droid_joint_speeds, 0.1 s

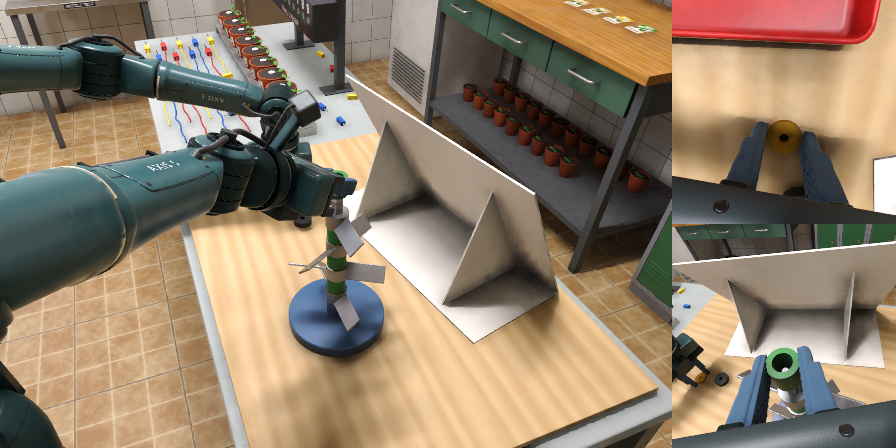R joints 107 -2 -119 82 41 -24 -95, 562 191 278, 59 64 -50, 73 -68 0, 25. L joints 49 59 -60 64 -105 76 97, 479 495 24, 0 0 -100, 100 9 0, 31. Torso joints 504. Camera 525 -356 656, 5 77 -63, 100 -6 0

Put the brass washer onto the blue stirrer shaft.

[-0.05, 0.00, 0.01, 0.00, -0.07, -0.02, 0.02, 1.00, 0.00, 0.00, 0.00, 0.00, 0.00, 0.00, 0.00, 1.00, 0.000]
